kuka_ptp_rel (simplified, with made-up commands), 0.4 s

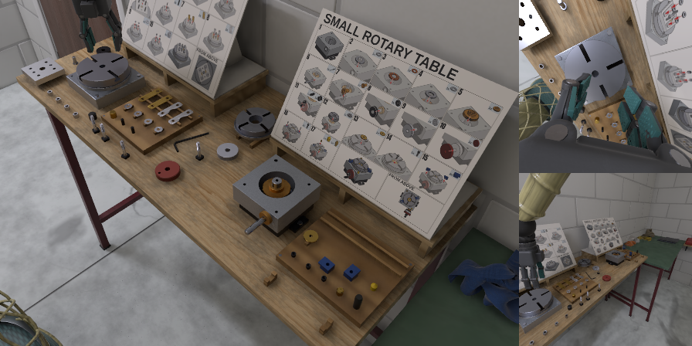R joints 139 -16 18 93 -2 -42 161, 760 81 1009, 4 1 -100, 70 -72 2, 58. Torso joints 655. Base. Camera 181 -946 1650, 53 45 -71, 65 -76 0

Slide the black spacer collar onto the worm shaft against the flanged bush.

PTP_REL {A1 -6.23, A2 -1.57, A3 4.65, A4 -11.72, A5 -6.08, A6 -7.96, A7 -7.75}
